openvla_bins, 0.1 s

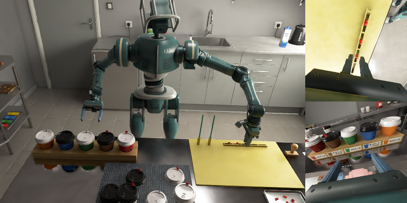R -359 102 1383, -2 80 -60, -100 -3 0, 89. L 520 225 1314, -3 85 52, 1 -52 85, 22. Base. Camera 898, 3 -85 -52

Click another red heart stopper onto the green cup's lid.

128 128 128 128 128 128 205 128 128 128 128 128 128 0 128 128 128
